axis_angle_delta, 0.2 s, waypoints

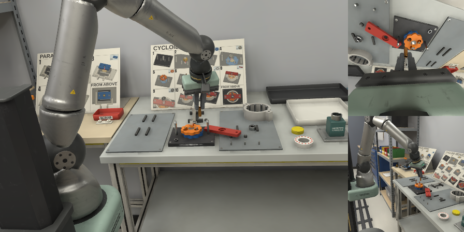R 406 -313 125, 35 11 -93, -30 95 0, 9. Base. Camera -603 -403 518, 91 16 -39, 14 -99 -10

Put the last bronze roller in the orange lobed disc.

position: 0.0 1.2 -2.1; rotation: 0.13 0.07 0.99 2.3; gripper: 0.0
